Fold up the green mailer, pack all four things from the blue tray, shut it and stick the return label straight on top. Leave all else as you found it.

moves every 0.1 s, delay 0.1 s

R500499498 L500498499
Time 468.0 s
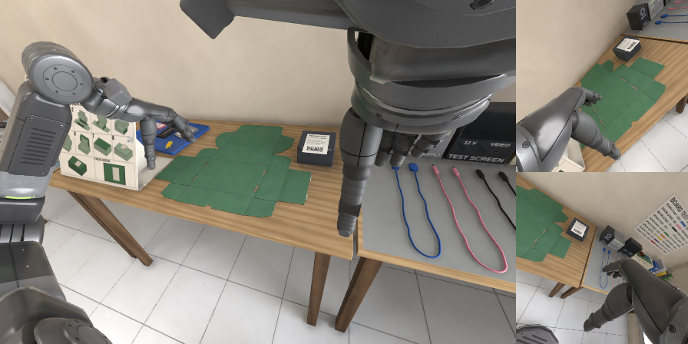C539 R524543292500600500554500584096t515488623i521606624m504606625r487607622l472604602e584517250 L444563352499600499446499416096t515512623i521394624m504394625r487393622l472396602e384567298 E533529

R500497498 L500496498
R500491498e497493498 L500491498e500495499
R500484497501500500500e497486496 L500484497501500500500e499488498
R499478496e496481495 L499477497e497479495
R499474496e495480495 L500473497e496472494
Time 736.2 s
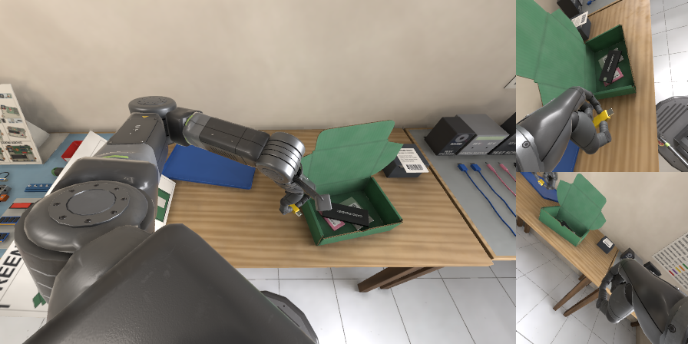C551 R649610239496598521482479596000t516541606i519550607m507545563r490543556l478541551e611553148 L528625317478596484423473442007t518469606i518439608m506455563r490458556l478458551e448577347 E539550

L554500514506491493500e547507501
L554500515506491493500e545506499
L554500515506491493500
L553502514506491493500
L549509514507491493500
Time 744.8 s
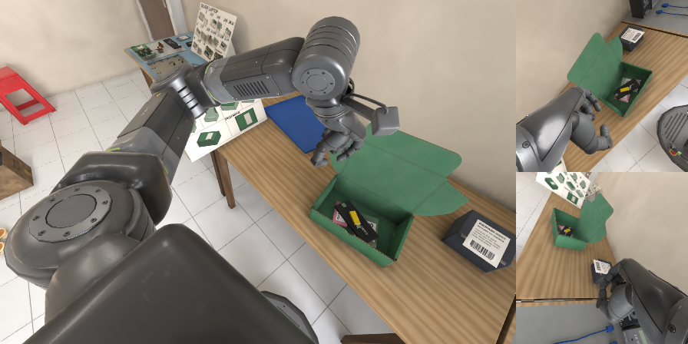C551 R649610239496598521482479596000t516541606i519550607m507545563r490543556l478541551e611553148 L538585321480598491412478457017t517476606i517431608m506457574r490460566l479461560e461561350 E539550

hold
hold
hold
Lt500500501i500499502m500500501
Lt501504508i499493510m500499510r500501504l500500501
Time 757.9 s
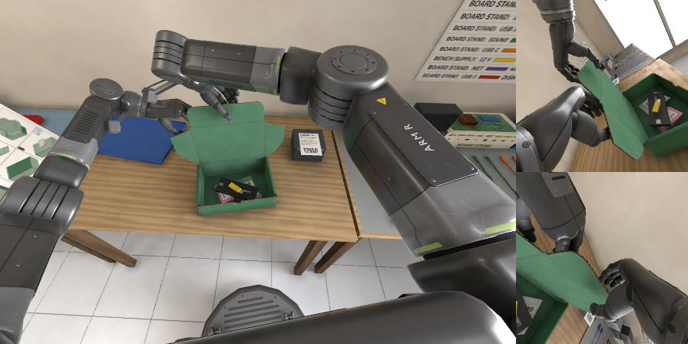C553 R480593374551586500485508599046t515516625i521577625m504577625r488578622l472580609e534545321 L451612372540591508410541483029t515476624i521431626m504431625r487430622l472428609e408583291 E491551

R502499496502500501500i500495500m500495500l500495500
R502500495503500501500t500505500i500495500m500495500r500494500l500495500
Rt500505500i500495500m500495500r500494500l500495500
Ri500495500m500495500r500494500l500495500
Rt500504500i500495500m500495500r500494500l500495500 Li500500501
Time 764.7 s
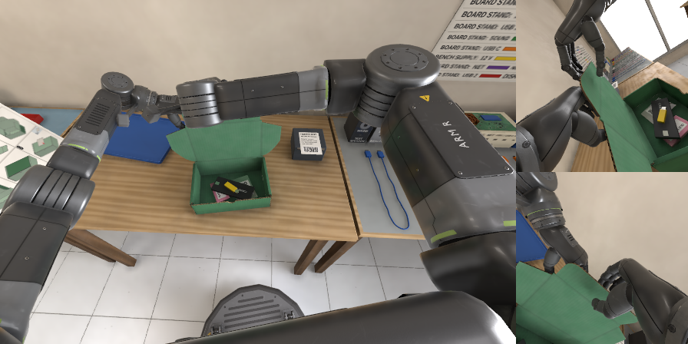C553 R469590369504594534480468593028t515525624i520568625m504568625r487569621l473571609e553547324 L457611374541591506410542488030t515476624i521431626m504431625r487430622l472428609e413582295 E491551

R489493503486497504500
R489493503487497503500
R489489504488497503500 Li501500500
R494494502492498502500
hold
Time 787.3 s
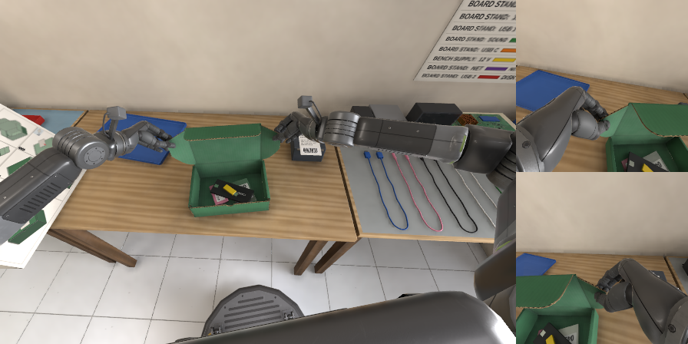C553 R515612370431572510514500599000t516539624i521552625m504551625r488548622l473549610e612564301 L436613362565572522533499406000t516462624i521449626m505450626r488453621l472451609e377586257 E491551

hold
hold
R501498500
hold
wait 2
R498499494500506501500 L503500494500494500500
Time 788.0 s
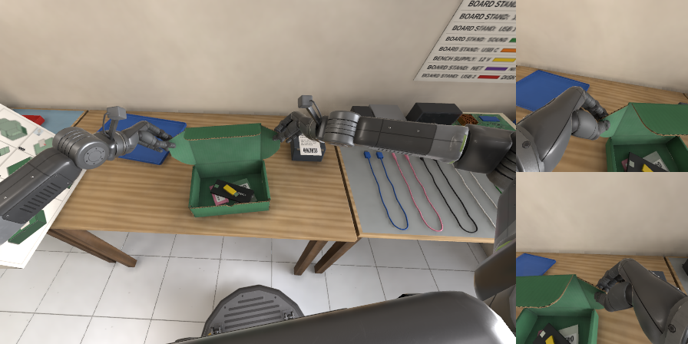C553 R515612370431572510514500599000t515538624i521552625m504551625r488548622l473549610e612564301 L436613362566572522533499406000t516462624i521449626m505450626r487454621l472451609e377586257 E491551

R496499489500513501500 L506501490500487500500
R494499486500517501500 L509502487500483500500
R492500486500518500500 L510503488500483500500
R490500487500517500500 L512503489500483500500
R488501487500517500500 L514503490500483500500
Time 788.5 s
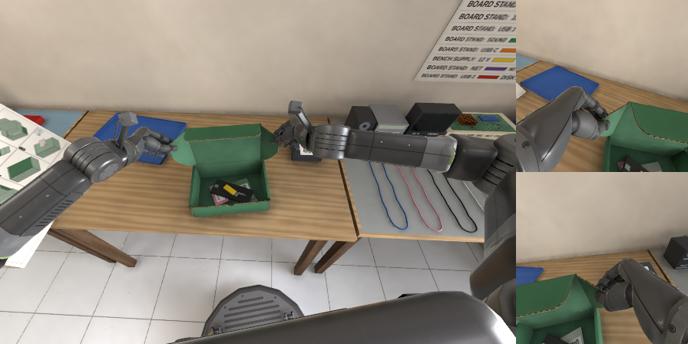C553 R513612366436572528540500592000t515539624i521553625m504551625r488548622l473549610e608570303 L438613359557572539556500417000t516462624i521448626m505450625r488454621l472451609e379592255 E491551

R486501487500517501500e475512516 L517503491499483500500t501484494i499512495m500505498r500499501
R485501488500516501500 L517503493499484499500m500504498r500501500
R488501492500510501500 L513503496499490499500
hold
R496501499499500500500 L504503500499500500500
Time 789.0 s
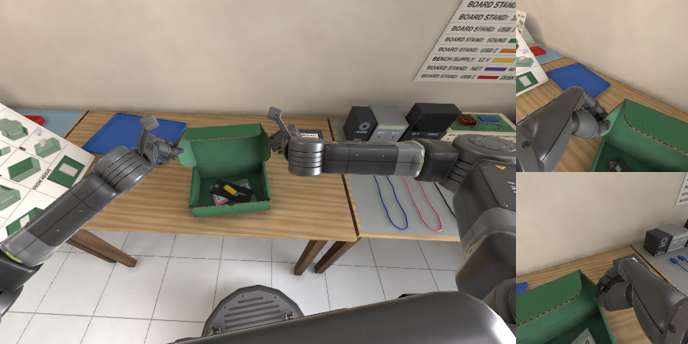C553 R510612363443571541559500581000t517539624i520554626m504550625r488546621l473549610e600575309 L442613356548572550573500431000t517462624i520447626m504451625r488455621l472451609e386599258 E491551

R497501499
L504503500t499484494i499514495m500502499
R494501497500502500500t498511495i500492497m500498499 L508504498500498500500t499487495i500512495m500501499
R488502492500507500500t498509497i500493498 L514505495500493500500t498489496i500511496m500501500r500499500
R483504487502511501500t498507497i500494498m500499499r499500500 L520507491501489500500t498491497i500510496m499500500e520517510
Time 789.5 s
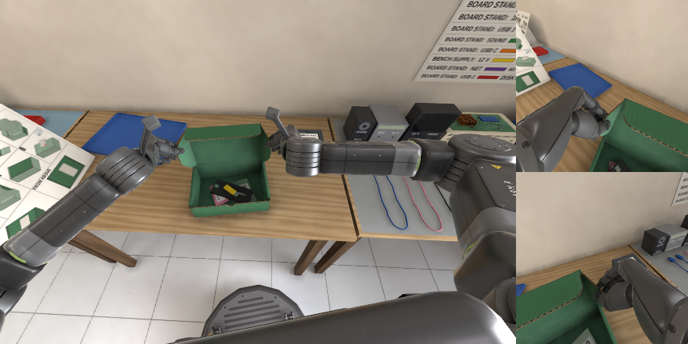C553 R509612362446572544563500578000t516538624i521555626m504550625r488546621l473549610e597576310 L443613355545572553576500435000t518464624i521448626m504451624r488455621l472451609e388601259 E491551

R481507483505512501500t497507498i500494498m500499500 L523510488504488500500t496491497i499508497m500501500e523521506
R483510480509510502500t497506498m500499500 L522514485509489500500t496491497i499507497e521523497
R485514478513507502500t496506498i500493498m500499500e475532498 L521518482513493500500t495491497
R488513481512503502500t495506498e484531493 L517517484511497500500t497490497i500507498
R491509489m500499500 L513513491i500507498
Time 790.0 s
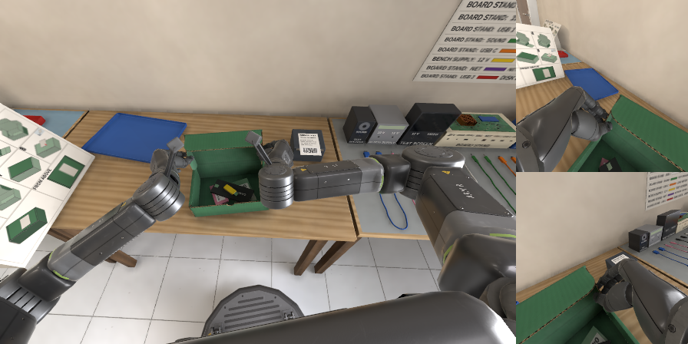C553 R504615354454561564576489564004t517536625i521560627m504551626r487546621l473549610e584588312 L449616349533561572587510452003t519467625i521446627m504452624r488454621l472451609e395611257 E491551

R493505498t495506498m500499500 L509508499t496490497
Lm500499500
Rt496506498m500500499 L507506503499503500500t496491498
L506506502
hold
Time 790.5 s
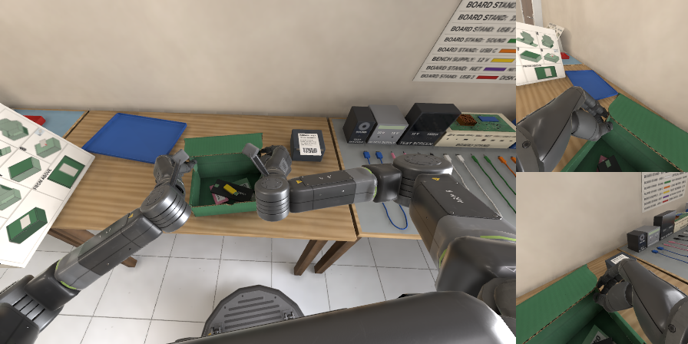C553 R504616353454560566576489564005t517536625i521561627m503552625r487546621l473549610e584589312 L450617348532560573587511452005t520468626i522444627m504452624r488454621l472451609e396612256 E491551

Rt496505498m501498499
R495504500500497501500 L505507501
R496509495505497501500e501513493 L505512496504502500500
R497515488510497501500e501524485 L505517489510502501500
R498520484513497501500e501530480 L505521485513502501500
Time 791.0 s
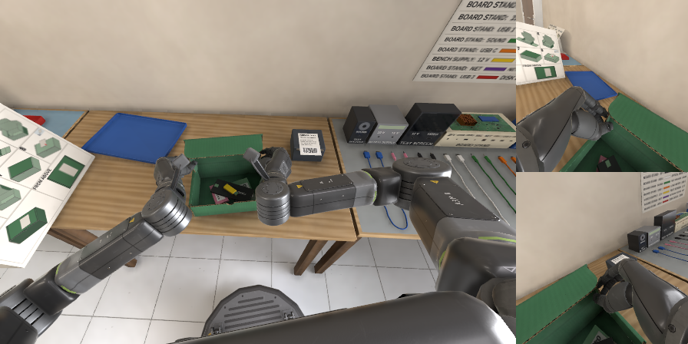C553 R504617351453554570576485563006t517535625i521561627m504551625r487546621l473549610e584594309 L450618346532555577587515453005t520468626i522444627m504451624r488454621l472451609e395613252 E491551

R498521485514498502500e502530478 L505522485513502501500
R499522487514498502500e502529476 L504524487513502502500
R500523488513497501500e503527475 L504524488513503502500
R500523488513497501500e503525475 L503525488513503502500
R500522489513497501500e501522477 L503524489512503502500
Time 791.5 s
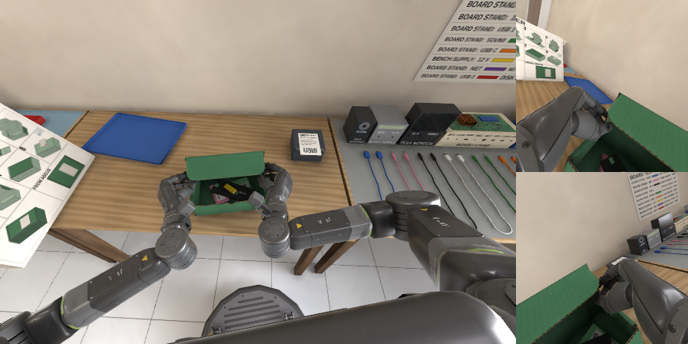C553 R505626345451535580576472558006t515535625i521560627m504551625r487546621l473549610e585607297 L450627339531535588586529458004t517467626i522444627m504451624r488454621l472451609e395617240 E491551

R498515493e500514484 L503517493508502501500
R498507497503498500500e499505493 Lt500491497
hold
Rt499507498
Rm499500500 Lt501492498
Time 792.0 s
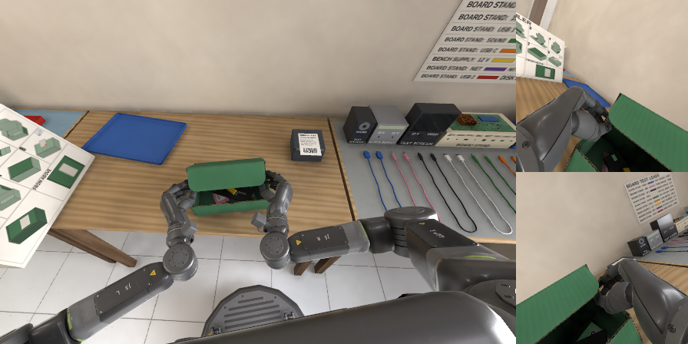C553 R506630343451528582576468556006t514534625i521560627m504551625r487546621l473549610e586611293 L450631337531528591586533460004t517467625i522444627m504451624r488454621l472451609e396618237 E491551

Rt500504499i500495498m499500500
Rt500499500i500499500m501500500 L502502501
R497503497i500501500m501501500r500501500l500501500 L501502502499501500500
R498508493t500498500i500501500m501502500r500502500l500502500e502509488 L500502502499500500500
R504511491t500498500i500501500m500503500r500503500l500503500e507512480 L500502503
R513509491t500497500i500501499m500503500r500504500l500504500e515509478
R522503494t500493500i499505498m500512500r500514501l498513500e523503477 Lt501492498
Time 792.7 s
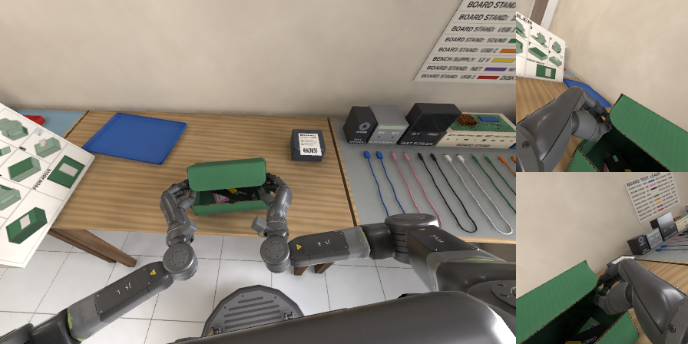C553 R507633340450528582575468557012t515532625i522565628m505553625r487548621l473552610e588614287 L450631337531529591586532460002t517465625i522445627m504451624r488454621l472451609e397618237 E491551

R531498498t500493500i499506497m500512500r499517501l498517500e531498477
R528495500t500496499i499504498m499511500r500511500l500513500
R517497500i500500499r500508500l501507500
Ri500498500
hold
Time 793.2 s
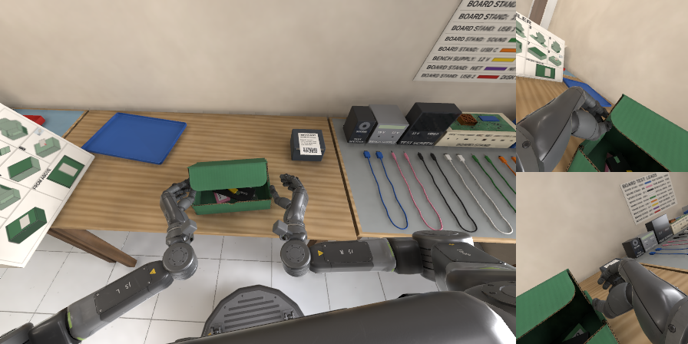C553 R517632339449528581575468558028t515526624i521569625m504567625r487566622l473569610e597613281 L450631337531529591586532460001t518465625i522445627m504451624r488454621l472451609e396618238 E491551

hold
hold
hold
R500500502
hold
R500500502
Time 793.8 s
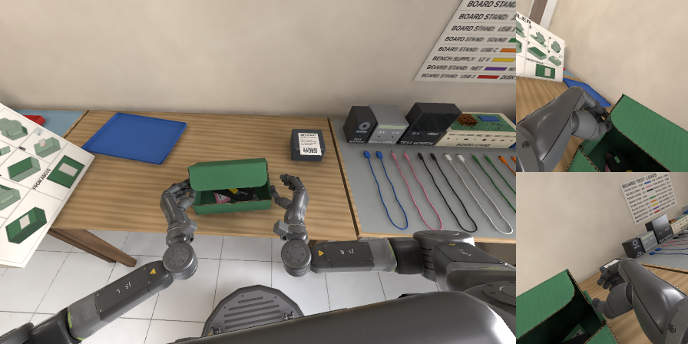C553 R517632339450528582575468558027t515526624i521568625m504568625r487567622l473569610e597613281 L450631337531529590586532460001t518465625i522445627m504451624r488454621l472451609e396618238 E491551

hold
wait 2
R502494501496495495500t500493500i500507500m500507500r500507500l500508500
R504488502492490491500m500508500r500508500l500509500 L500500500
R506484503489488488500
R505484503489488488500
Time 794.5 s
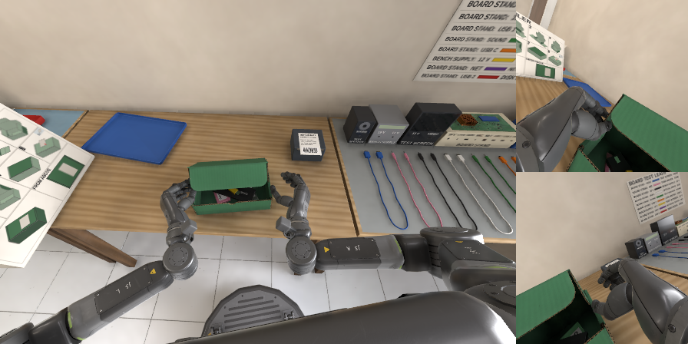C553 R518629339446538575567467566039t515520624i521574625m504574625r487574622l473577610e604606282 L450631337531529590586532460001t518465625i522446627m504451624r488454621l472451609e396618237 E491551

R505483503489488487500
R505483503489488487500
R505483503489488488500
R505484503489488488500
R504484503489488488500e516464509
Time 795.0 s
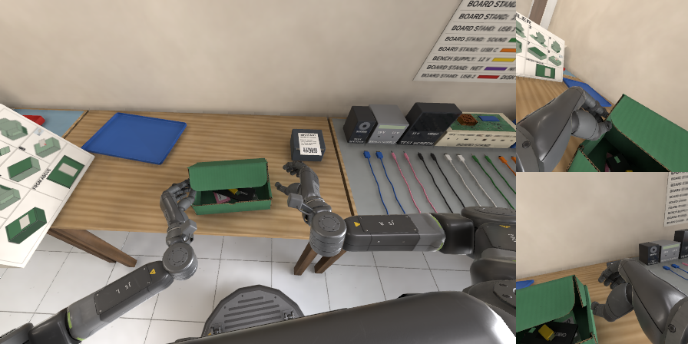C553 R520623340443562554545469584041t515519624i521575625m504576625r487575622l473578610e614591286 L450631337531529590586532460001t518465625i522446627m504451624r488454621l472451609e396618237 E491551

R504484503489487487500
R503484503489488487500
R501484503488488487500
R492482504489489487500
R482481505490489487500
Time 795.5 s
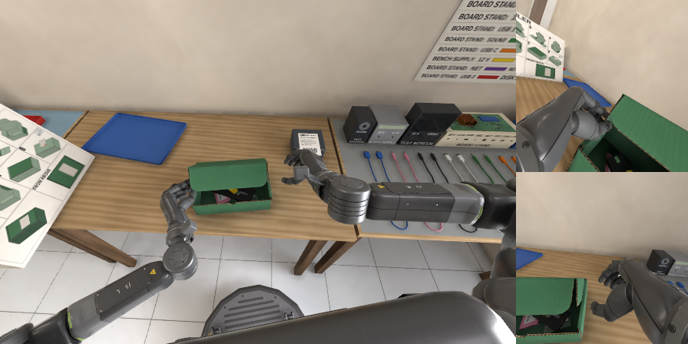C553 R520615340452584526518480596041t515519624i521575625m504576625r487575622l473578610e618576291 L450631337531529590586532460001t518465625i522446627m504451624r488454621l472451609e396618237 E491551

R471481506491489486500
R465481507491489484500
R461481508491489484500e454482545
R460482507492489484500
R458485504492491484500
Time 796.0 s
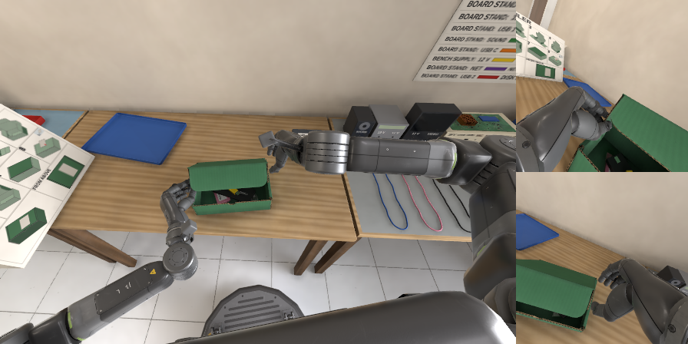C553 R506608343470595507498492600041t515519624i521575625m504576625r487575622l473578610e599569311 L450631337531529590586532460001t518465625i522446627m504451624r488454621l472451609e396618237 E491551

R455491501493493483500
R452500500494495483500
R452509499495497484500e430491522
R467517499497500489500e451497512
R483521499499500495500
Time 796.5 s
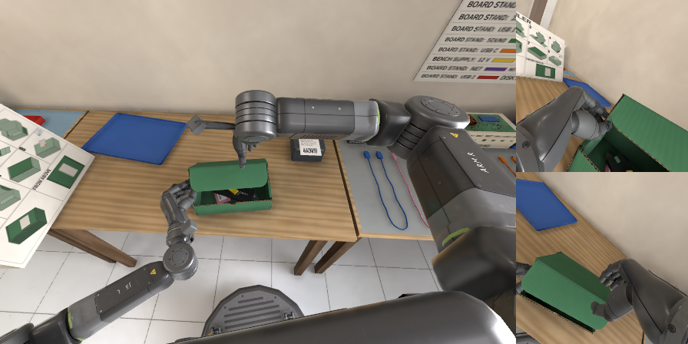C553 R484608342499600493488506599041t515519624i521575625m504576625r487575622l473578610e568563324 L450631337531529590586532460001t519465625i522446627m504451624r488454621l472451609e397618237 E491551

R496523500
R500522500500500500500
R501514500
hold
hold
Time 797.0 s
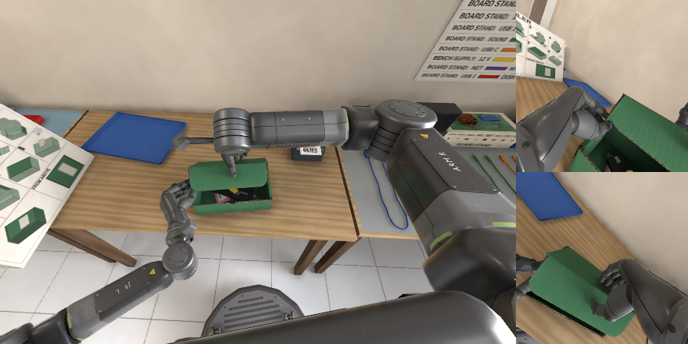C553 R482617342501600493488507599041t514519624i521575625m504576625r487575622l473578610e565568323 L450631337531529590586532460001t519465625i522446627m504451624r488454621l472451609e396618237 E491551

Rt501499501
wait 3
R501499499
Ri500501501
hold
hold
Lt499496499i499504499
Lt500499500i500499500
Ri501500500 Lt500501500m500499500r500499500l500499500
Lt500502500i500498500m500498500r500498500l500498500
Ri500499499 Lt500502499i500494501m500497500r500497500l500497500
Lt500502500i500495501m500496500r500496500l500496500
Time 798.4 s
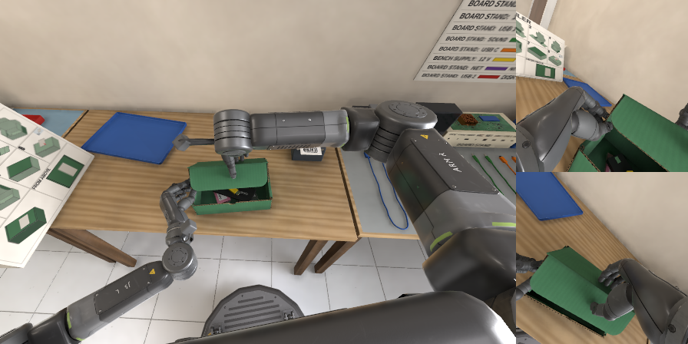C553 R483617342501600493488507599043t515518625i522576626m504576625r487575622l473578610e566568323 L450631337531529590586532460004t519468625i521446626m504450624r488453621l472449609e396618237 E491551

Lt498508499i500486499m500488500r500486501l500489500
Lt497510500i500483497m500488500r500484500l500486500
Lt497506500i500488498m500488501r500488500
Rt500501499 Lt498500500i500496499m500493501r500492500l500491500
hold
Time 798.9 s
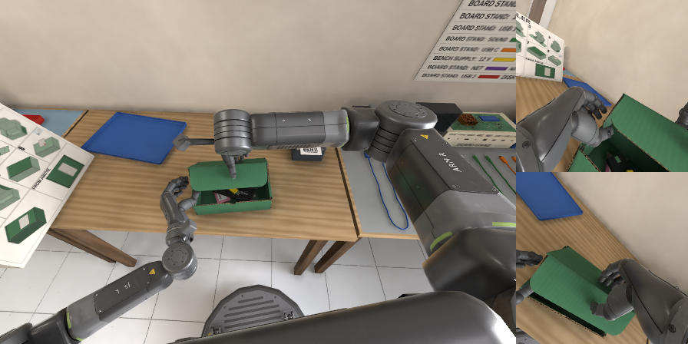C553 R483617342501600493488507599043t515518625i521575625m504576625r487575622l473578610e566568323 L450631337532529590586532460029t516477625i521430625m504435625r488436621l472434609e396618237 E491551

Li500502500r500497500
L503501498t499499500
L506505494500501500500
L507508491
Rm501499500 L505507490500501500500
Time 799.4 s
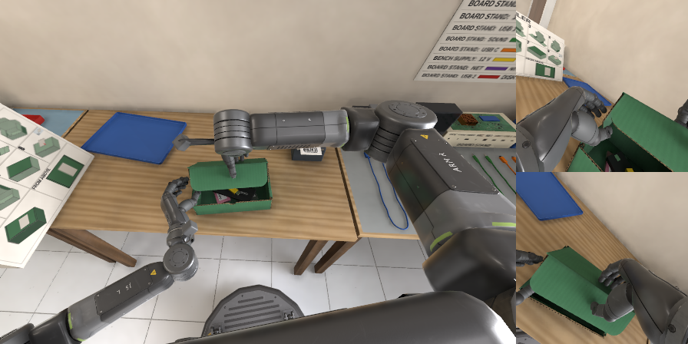C553 R483617342501600493488507599043t515518624i521575625m504576625r487575622l473578610e566568323 L452633335532529590585532459026t515474625i521432625m504433625r487432621l472430609e397619236 E491551

L498504490500501500500
Rt500500501 L485499490
L476495492499502501500
L474493494498504502500
L479492497496507505500e471471495
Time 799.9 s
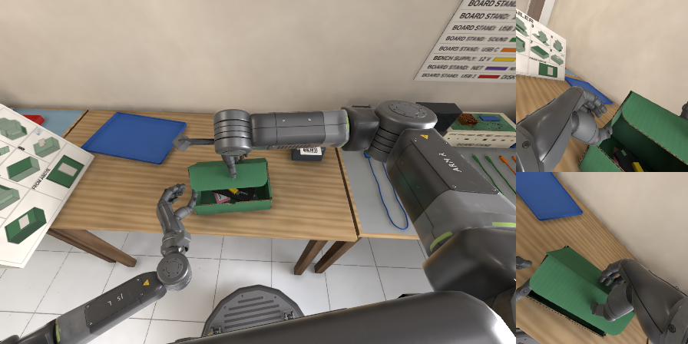C553 R483617342501600493488507599043t515518625i521575625m505576625r487575622l473578610e566568323 L446633331534530589584532457026t515474625i521432625m504433625r487432621l472430609e390613231 E491551

Rm499499501 L485491500493511507500
L490490502491514508500
Rm499499500 L492490501491515509500
L493489501491516509500
Rt500501499 L492489501491516509500
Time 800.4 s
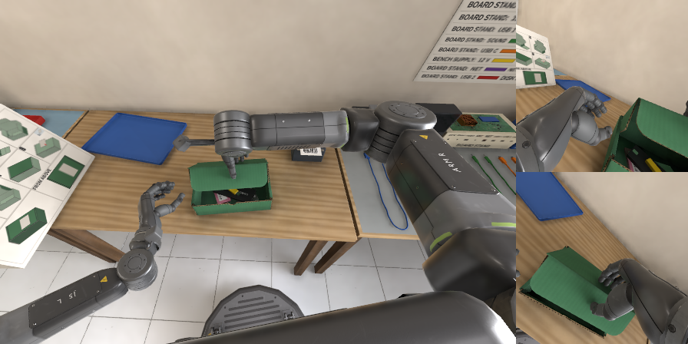C553 R483617343501600493488507599043t515518625i521575625m504576626r487575622l473578610e566568323 L440630331547546576569535436026t515474625i521432625m504433625r487432621l472430609e376597231 E491551

L492490502491515509500
L492490502491515510500
L493490503490515510500
L493489503490516509500
Rm501498499 L493489502490516509500
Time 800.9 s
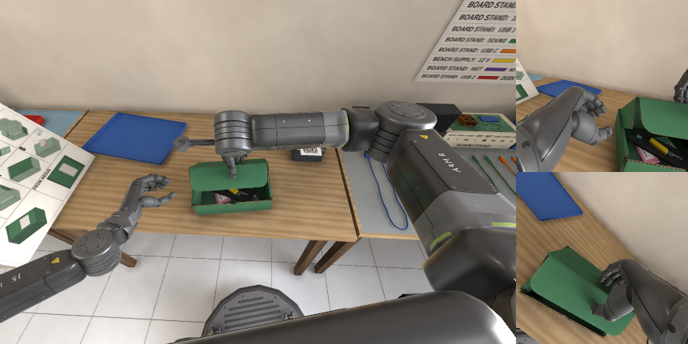C553 R483617342501600493488507599042t515518624i521575625m504576626r487575622l473578610e566568323 L436626332555565553543532416026t515474625i521432625m504433625r487432621l472430609e368580232 E491551

L492490502491515509500
Rt500500501 L493490502491515509500
Rm500498500 L495491502491514509500
L496490503492514508500
L495491502492513508500
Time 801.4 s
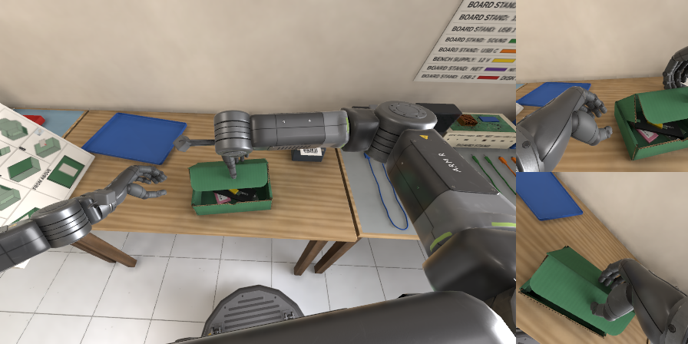C553 R483617342501600493488507599042t515518625i521575625m504575625r487575622l473578610e566568323 L433623332554579527516522404026t515474625i521433625m504433625r487432621l472430609e365565236 E491551

L494491502493512508500
L496493501495509506500
hold
hold
Rm500499500
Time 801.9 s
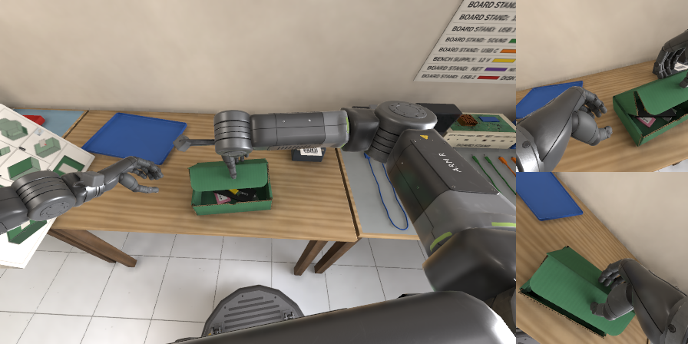C553 R483617342501600493488507599042t515518625i521575625m504575625r487575622l473578610e566568323 L430621333550586512500514401026t515474625i521433625m504433625r487432621l472430609e365557240 E491551

Rt499501499 L502498500500500500500
hold
hold
R505506496506501501500 L501499499
R508513494512502501500
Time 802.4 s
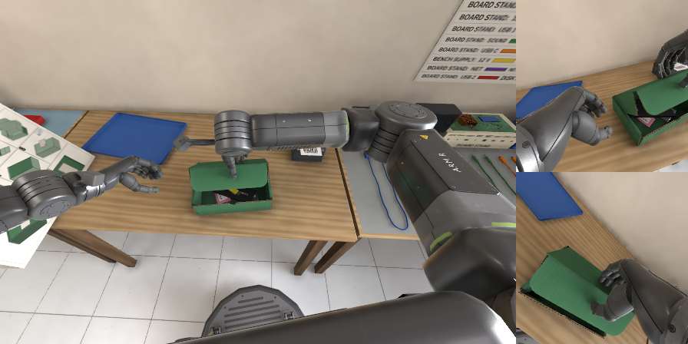C553 R484618342500600498489502599042t515518624i521575625m504575625r487575622l473578610e567568323 L431621333550586512500514401026t515474625i521433625m504433625r487432621l472430609e365557240 E491551

R509518493515503501500t500501500
R506518495515502502500
R504518494514501502500
R502517493512500501500
R502511494
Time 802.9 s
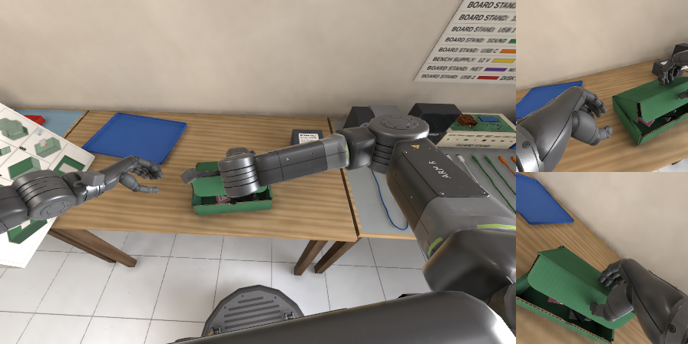C553 R485626340498598519491480598043t516517624i521575625m504575625r487575622l473578610e567575322 L431621333550586512500514401026t515474625i521433625m504433625r487432621l472430609e365557241 E491551

R501505498503500500500t498503500
Rm499500500
hold
R502501500
R502504498501500501500t499503500
R503509495502500501500t499503500m501499500e499503499
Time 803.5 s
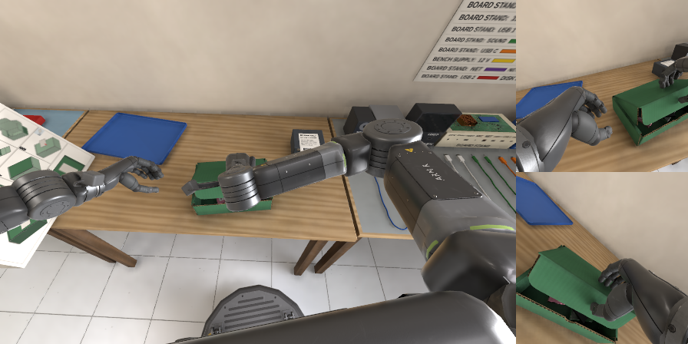C553 R485627339498597522491478597043t515518624i521575625m503576625r487575622l473578610e566576321 L431621333550586512500514401026t515474625i521433625m504433625r487432621l472430609e365557240 E491551

R503513493501500500500t499503500m501499500
R503516493497500499500
R502514495496501500500t499503500
hold
R501502499499500500500m500497500
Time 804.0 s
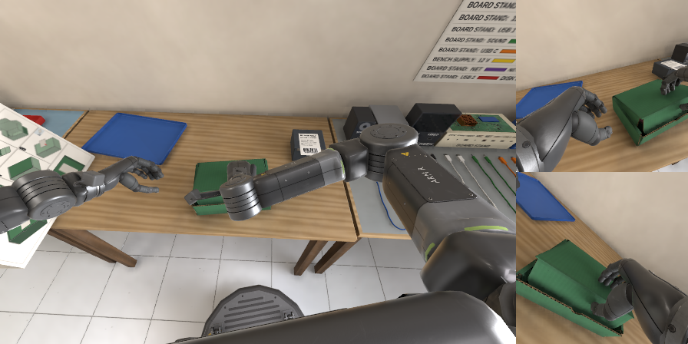C553 R485633337498598521491479597043t514518625i521575625m504577625r487575622l473578610e566579320 L431621333550586512500514401026t515474625i521433625m504433625r487432621l472430609e365557240 E491551

hold
Rt501503499
Rm500496500
Rt501500500i500503501m500499500r500503500l500502500
R501501497t501493500i500508501m500505500r500509500l500508500
R501501494t501485500i500513500m499512500r500514500l500512499
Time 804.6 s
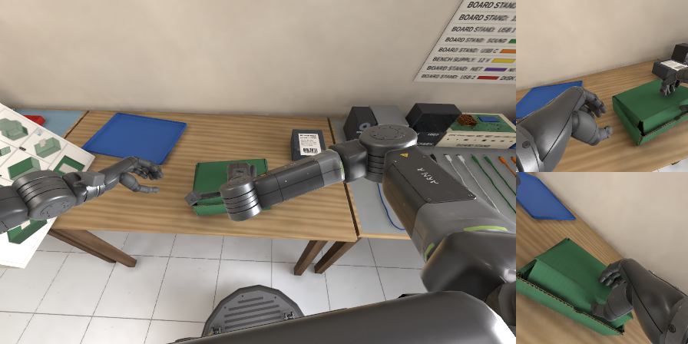C553 R485633336498598521491479597046t515517624i521579626m504578625r487579622l473582610e566579320 L431621333550586512500514401026t515474625i521433625m504433625r487432621l472430609e365557240 E491551

R500501491t501484500i500513500m499515500r500513500l500511498
R500501491t500490500m500514500
R500500491m500505500l499503499
R500500492m501500500
R500500492501500500500
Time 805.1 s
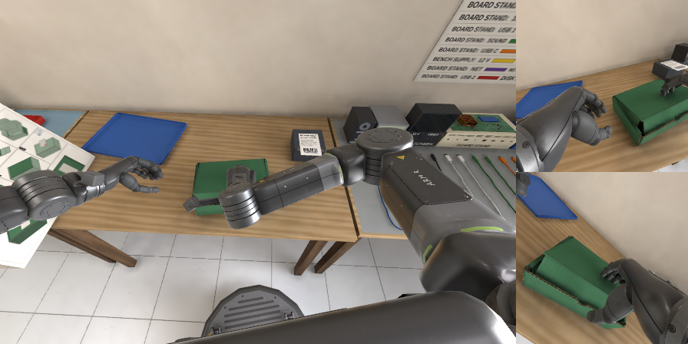C553 R485634332498598520491480597076t515502624i521592626m504593626r487592622l472593608e565581320 L431621333550586512500514401026t515474625i521433625m504433625r487432621l472430609e365557240 E491551

R500500492m500498500
R500500494
R500501496i500498500m500497500
R500504497m500496500
R500506496
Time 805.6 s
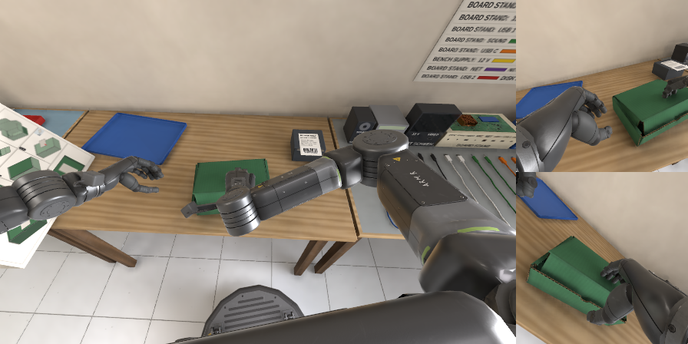C553 R484634330498598522491478597076t515502624i521592626m504594625r487592622l472593608e563582320 L431621333550586512500514401026t515474625i521433625m504433625r487432621l472430609e365557240 E491551

R499508495m500495500e497502500
R499508495
R499508496
R499507496m501496500
R499507496
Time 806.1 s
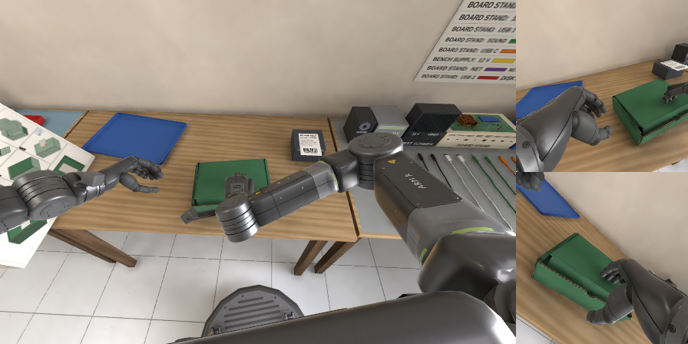C553 R484638328498598521491479597075t515502624i521591626m504592625r487592622l472593608e562584319 L431621333550586512500514401026t515474625i521433625m504433625r487432621l472430609e365557240 E491551

R500506497m501496500
R500507497i500501500
R500507497
R500508497
R501507497
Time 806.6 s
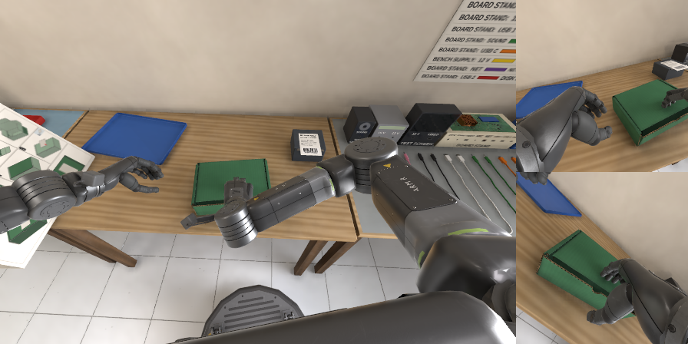C553 R483642327498598522491478597075t515502624i521592626m504591625r487592622l472593608e561586318 L431621333550586512500514401026t515474625i521432625m504433625r487432621l472430609e365557240 E491551

R501505498
hold
hold
R502494501t500502500i500498500m500495501r500498500l501493501
R505483503t500508500i500493500m500491501r500492500l501488501e505489505
R514475508501501501500t500511500i500489500m500488500r500489500l500485501e514484506 Le500497501
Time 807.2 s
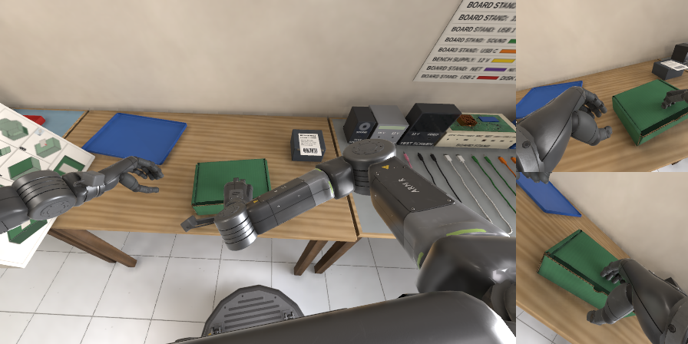C553 R483641327498598522491478597072t515503624i521591626m504589625r487591622l473588609e561585319 L431621333550586512500514401026t515474625i521433625m504433625r487432621l472430609e365557240 E491551

R525474511505502501500t500511500i500489500m500488500r500489500l499489500e523483504
R538476513508502501500t500510500i500489500m500489500r500488500l500495500e534483501
R548478515510502501500t500509500i500495500m500495500r500495500l500498500e543483497
R552481516512503501500t500503500i500494500m500497500r500495500e547483494
R552483518513503501500t500503500e547484489
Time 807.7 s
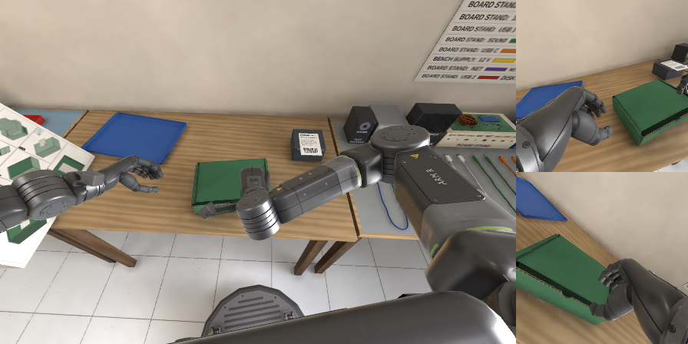C553 R499629333498594533494467594041t515519625i521576626m504574625r487575622l473575609e579576318 L431620333550586512500514401026t515474625i521433625m504433625r487432621l472430609e365556241 E491551

R551492522514503500500m500498500e545488485
R551500526516504500500t500509498i500495499m500497499e543493482
R550506527517504500500t500501500i500500499m500499500e538498480
R549508527518504500500i500501500m500501500e534500480
R548508528518503500500e530500480
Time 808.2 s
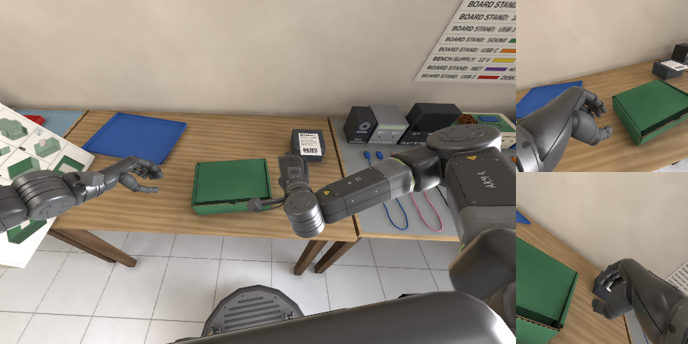C553 R524627346500583556500444583033t515523624i521571625m504571625r487573622l473575609e600573310 L430621333550586512500514401026t515474625i521433625m504433625r487432621l472430609e365556241 E491551

R548509528518503500500t500499500e525501481
R544512527517503500500e518505484
R538515525515503500500e512512486
R526521522513502500500e504520489
R516523517511501499500
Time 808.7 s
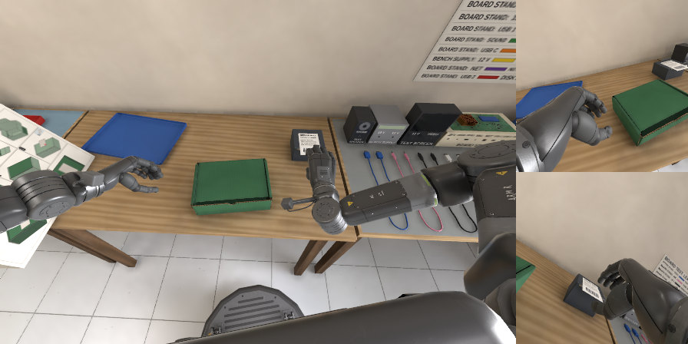C553 R545632361503563577503423563036t515521624i521572625m504573625r487573622l473575609e608577302 L430620333550586512500514401026t515474625i521433625m504433625r487432621l472430609e365556241 E491551

R506516508
R501507503502500500500
hold
R500499499
hold
